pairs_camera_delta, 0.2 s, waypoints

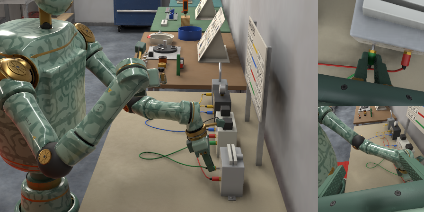R -46 -68 1406, 10 3 99, 99 -11 -9, 110. L 174 204 1636, 37 87 32, -7 37 -93, 14. Base. Camera 851, 0 -93 -37

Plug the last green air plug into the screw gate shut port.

R: position x=+1 y=+0 z=+0 | L: position x=+11 y=+0 z=+0 rotation rx=+0.0 ry=+0.0 rz=-0.3 grip=-14 | base forward=+0 left=+0 turn_left=+0.0
